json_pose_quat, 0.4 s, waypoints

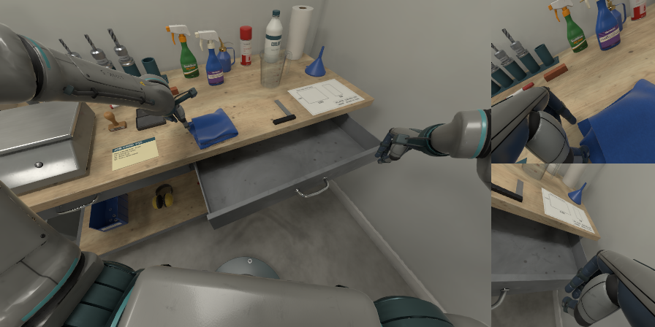R 458 -358 230, 0 -1 -100, 98 -18 0, 5, tips 15 38 122, 21 58 122, 4 58 123, -12 58 120, -27 60 108. L 590 283 197, 15 -16 -98, -81 -59 -2, 19, tips 15 -20 123, 15 -71 123, 6 -36 87, -8 -31 78, -18 -32 70. Camera 123 7 609, 58 6 -81, 10 -100 0
{"right": {"position": [0.458, -0.358, 0.230], "rotation": [0.004, 0.768, 0.640, -0.005], "gripper": 0.005, "thumb": [0.015, 0.038, 0.122], "index": [0.021, 0.058, 0.122], "middle": [0.004, 0.058, 0.123], "ring": [-0.012, 0.058, 0.120], "little": [-0.027, 0.060, 0.108]}, "left": {"position": [0.590, 0.283, 0.197], "rotation": [0.038, 0.886, -0.450, 0.102], "gripper": 0.019, "thumb": [0.015, -0.020, 0.123], "index": [0.015, -0.071, 0.123], "middle": [0.006, -0.036, 0.087], "ring": [-0.008, -0.031, 0.078], "little": [-0.018, -0.032, 0.070]}}

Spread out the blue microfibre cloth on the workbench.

{"right": {"position": [0.458, -0.357, 0.230], "rotation": [0.005, 0.768, 0.640, -0.005], "index": [0.021, 0.057, 0.122], "ring": [-0.013, 0.058, 0.120]}, "left": {"position": [0.584, 0.310, 0.211], "rotation": [0.146, 0.863, -0.468, 0.119], "gripper": 0.015, "thumb": [0.015, -0.023, 0.122], "index": [0.015, -0.072, 0.123], "little": [-0.018, -0.033, 0.071]}}
